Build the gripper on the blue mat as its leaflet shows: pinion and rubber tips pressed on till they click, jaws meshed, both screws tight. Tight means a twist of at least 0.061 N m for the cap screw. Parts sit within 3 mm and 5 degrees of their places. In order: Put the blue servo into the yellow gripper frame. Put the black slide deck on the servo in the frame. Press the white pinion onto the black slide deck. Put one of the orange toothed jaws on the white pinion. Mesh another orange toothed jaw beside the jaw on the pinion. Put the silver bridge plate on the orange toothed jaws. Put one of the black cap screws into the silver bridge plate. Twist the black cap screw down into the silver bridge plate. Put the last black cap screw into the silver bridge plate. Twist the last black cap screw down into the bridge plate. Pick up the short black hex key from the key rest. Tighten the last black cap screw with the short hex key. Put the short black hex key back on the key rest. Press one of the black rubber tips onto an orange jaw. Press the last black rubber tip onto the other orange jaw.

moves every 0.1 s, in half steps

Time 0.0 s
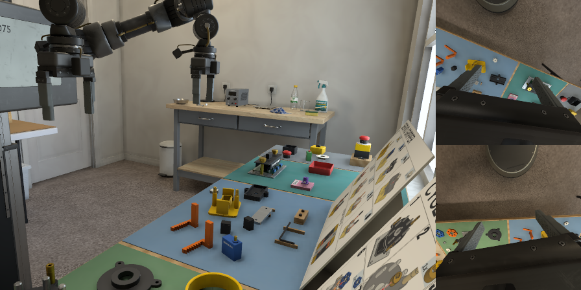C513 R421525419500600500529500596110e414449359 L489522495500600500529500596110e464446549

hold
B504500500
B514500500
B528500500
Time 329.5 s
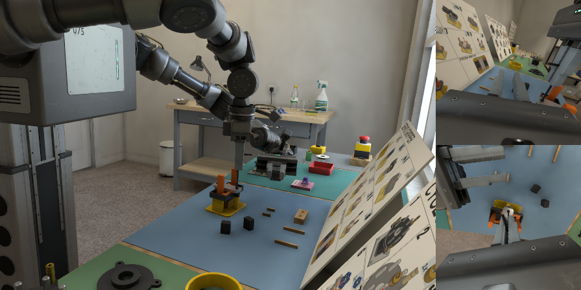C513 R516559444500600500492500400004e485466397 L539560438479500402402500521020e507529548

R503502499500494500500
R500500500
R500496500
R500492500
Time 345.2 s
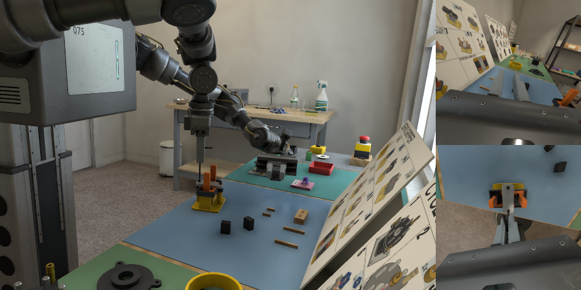C513 R490558455500600501497501400004e484463399 L539560438479500402402500521020e507529548

R500502500500524500500
R500502500500524500500
hold
hold
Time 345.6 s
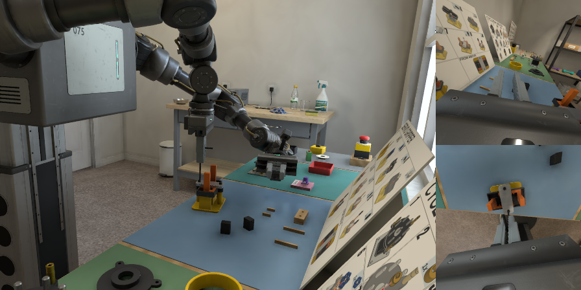C513 R490558455500600501485501401004e484464399 L539560438479500402402500521020e507529548

R500502500500502500500
hold
hold
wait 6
R498502499500508500500
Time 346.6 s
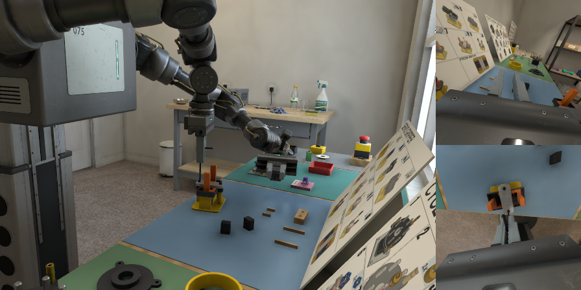C513 R490558455500600501484501401004e484464399 L539560438479500402402500521020e507529548

R498502499500516500500
R498502499500522500500
R498502499500524500500
R498502499500524500500
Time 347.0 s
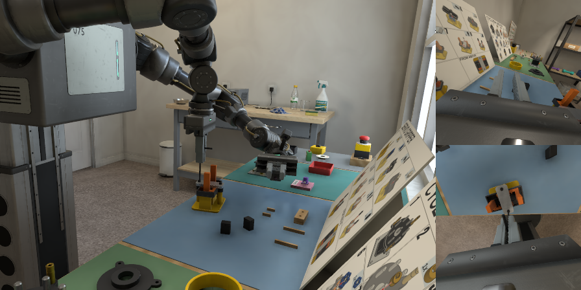C513 R490558455500600501471501404004e485465399 L539560438479500402402500521020e507529548

R498504499500522500500e500502504
R500504500499516502500
hold
hold
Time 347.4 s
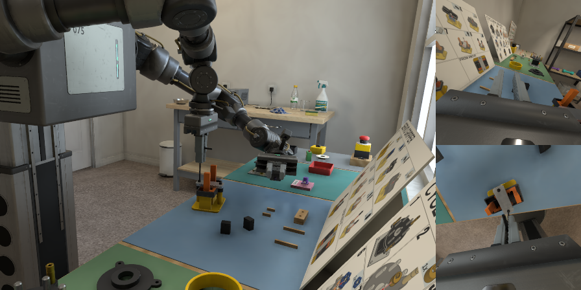C513 R490558455500600500461500408004e485465399 L539560438479500402402500521020e507529548

hold
hold
hold
hold
hold
hold
R498504499
hold
hold
R498506499
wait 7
R498506499500492500500
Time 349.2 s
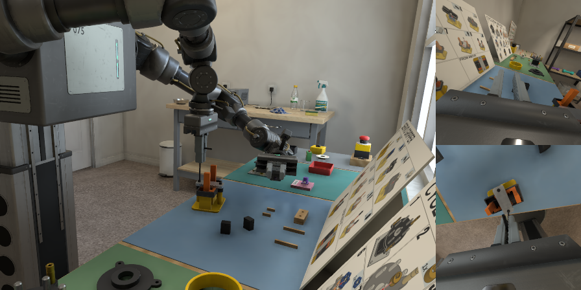C513 R490558455500600500461500408004e485465399 L539560438479500402402500521020e507529548

R498506499500484500500
R498504499500478500500
R498504499500478500500
R499504502500478500500
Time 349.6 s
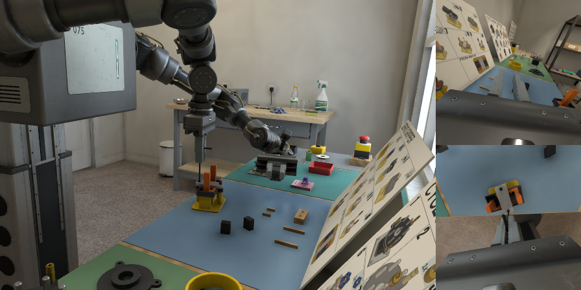C513 R490558455501600500473501404004e484464399 L539560438479500402402500521020e507529548

R499504502499480502500
R499504502499486502500
hold
hold
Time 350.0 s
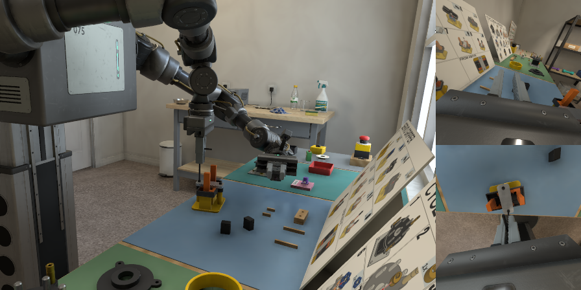C513 R490559455500600500480500402004e484464400 L539560438479500402402500521020e507529548

hold
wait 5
R500502500
hold
R500502500
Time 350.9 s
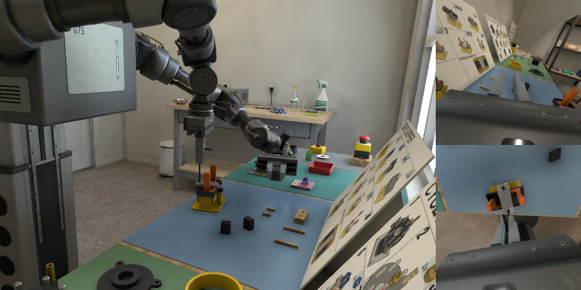C513 R490559455500600500480500402004e484465400 L539560438479500402402500521020e507529548

R501502498
R503502497
R509502495
R511502494
R514502493
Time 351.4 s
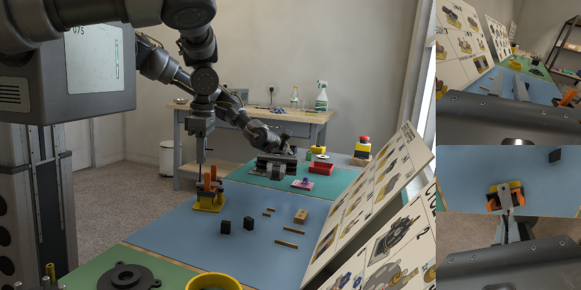C513 R491559455499600500481500402004e484465399 L539560438479500402402500521020e507529548

R514504493
R514504493
R514504493
R515504491
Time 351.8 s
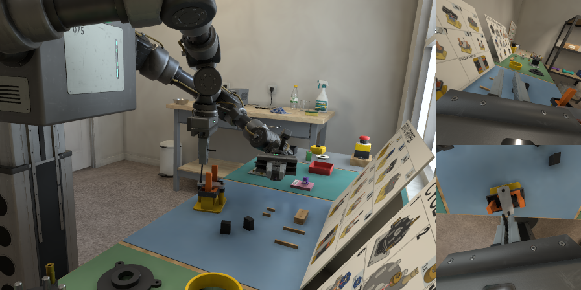C513 R493559454499600501480501402004e485465398 L539560438479500402402500521020e507529548

R516502492
R516502492
R516500494
R516500494
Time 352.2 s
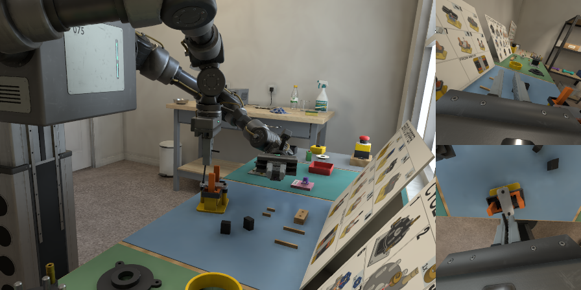C513 R495559453499600500480500402004e485465398 L539560438479500402402500521020e507529548

R515500495
R513502495
R513502495
R511502494
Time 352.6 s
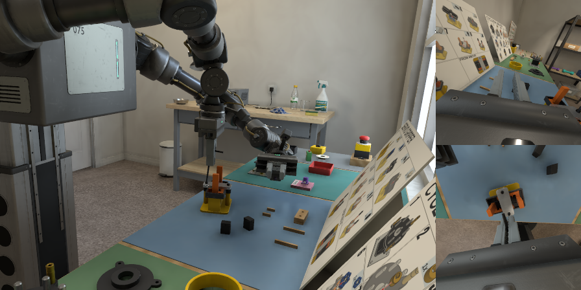C513 R498559452499600500480500402004e485465397 L539560438479500402402500521020e507529548

R513502495
R513502495
R513502495
R510502496
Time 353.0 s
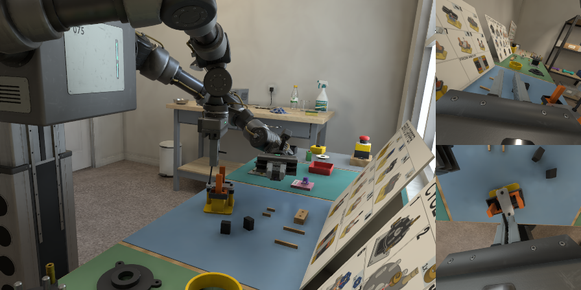C513 R500559451499600500480500402004e485465397 L539560438479500402402500521020e507529548

hold
R505502498
hold
R503502497
hold
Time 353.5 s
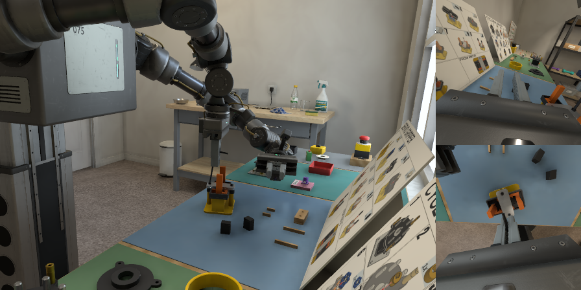C513 R500559451499600500480500402004e485465397 L539560438479500402402500521020e507529548

hold
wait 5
R501502498499500497500
R500500500498500495500
R497500501499500493500
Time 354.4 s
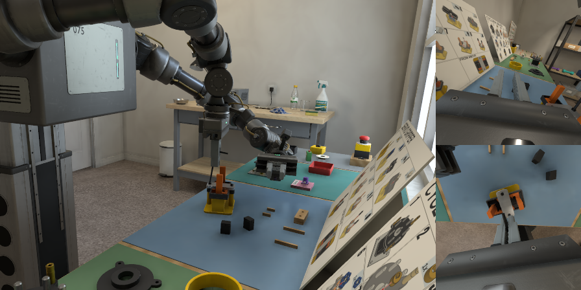C513 R500559451500600500481500402004e485465397 L539560438479500402402500521020e507529548

R496500500498500490500
R496500500498500490500
R496500500499500491500
R496498498499500493500
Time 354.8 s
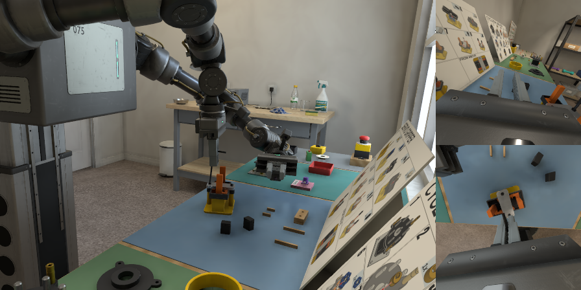C513 R500559451506600499480500402004e484464398 L539560438479500402402500521020e507529548

R496498498499500493500
R496498500497500492500
R496500500498500490500
R496500500
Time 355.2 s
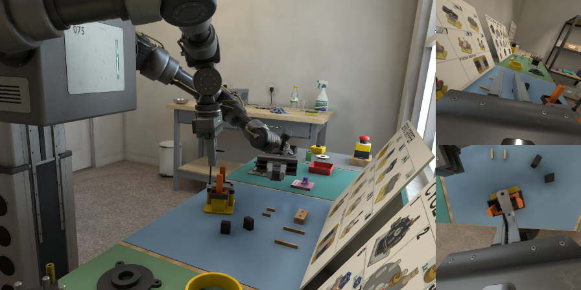C513 R499559451512599498480500402004e484463398 L539560438479500402402500521020e507529548

R497500501498500495500
R497500501
hold
hold
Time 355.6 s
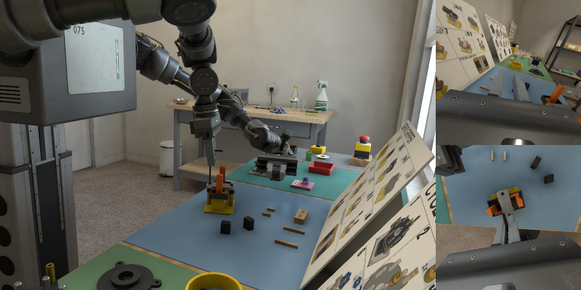C513 R499559451514599497480500402004e484463400 L539560438479500402402500521020e507529548

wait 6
R498502499
R498504499
hold
R498506499
hold
hold
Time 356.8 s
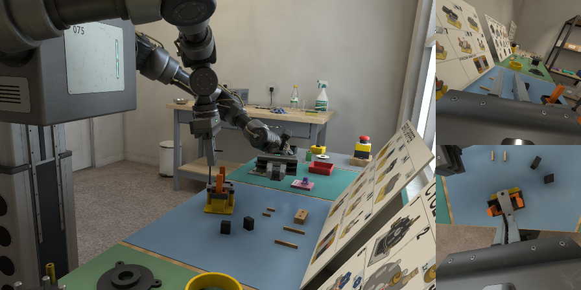C513 R498559451515599497480500402004e484463399 L539560438479500402402500521020e507529548

hold
hold
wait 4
R499506497502510501500
R499506497502518501500
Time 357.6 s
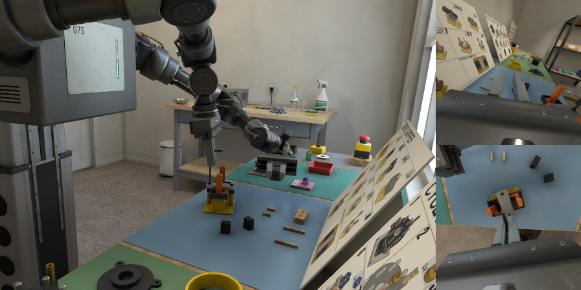C513 R498559451515599497475501403004e484463399 L539560438479500402402500521020e507529548

R499506497499526502500
R497506497499524502500
R497506497499518502500
hold
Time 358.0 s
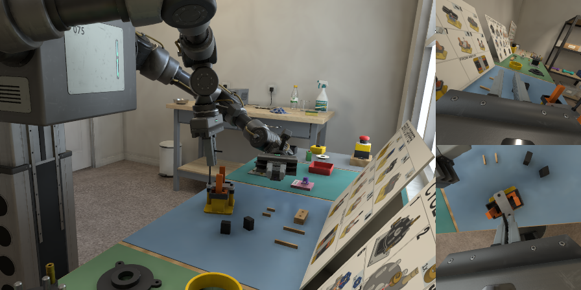C513 R498559451514599495464501407004e484464400 L539560438479500402402500521020e507529548

hold
hold
hold
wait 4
R499506497500510500500
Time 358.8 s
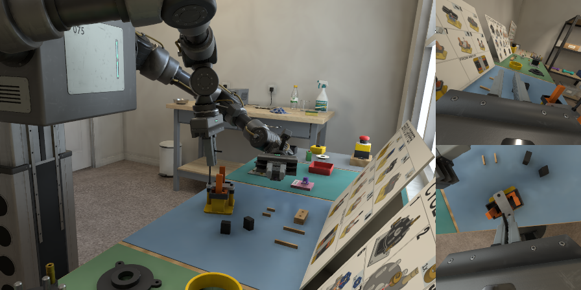C513 R498559451514599495464501407004e484464400 L539560438479500402402500521020e507529548

R499506497500520500500
R499506497499526502500
R499504497499524502500e498500514
R498504499500516500500
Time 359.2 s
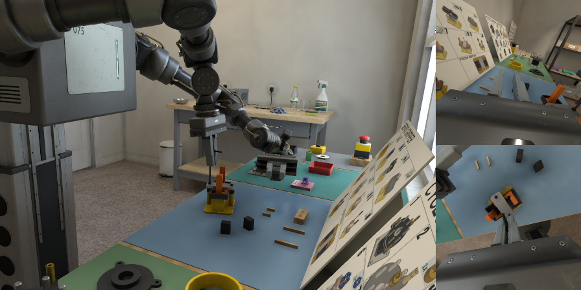C513 R498559451512599493450500413004e484464401 L539560438479500402402500521020e507529548

R498504499498508499500
hold
hold
hold
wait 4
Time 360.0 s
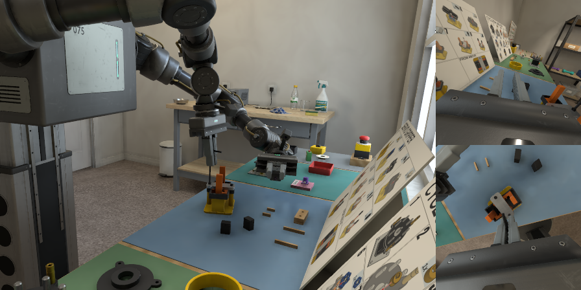C513 R498559451513599493448500414004e484464402 L539560438479500402402500521020e507529548

R499504497500510500500
R499504497500520500500
R499504497500526500500e499498508
R499504497500526500500e496490516
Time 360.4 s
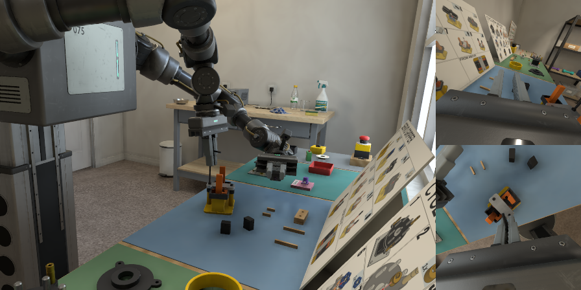C513 R498559451512599491439500421004e484464402 L539560438479500402402500521020e507529548

R499504497500518500500
hold
hold
hold
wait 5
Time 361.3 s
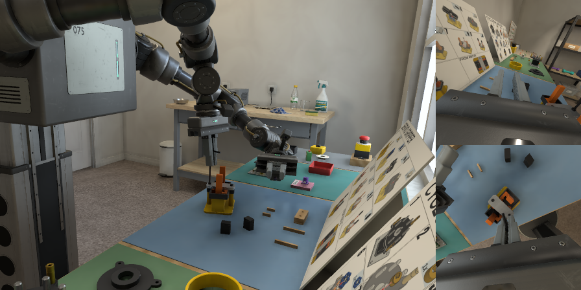C513 R498559450511599491434501425004e484463403 L539560438479500402402500521020e507529548

R501504498500510500500
R499504497500520500500
R499504497500526500500
R498504499498526499500
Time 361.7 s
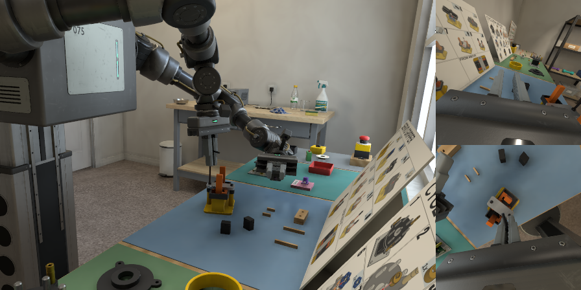C513 R498559450510599490426501433004e484463403 L539560438479500402402500521020e507529548

R498504499497518501500
hold
hold
R499506497500502500500
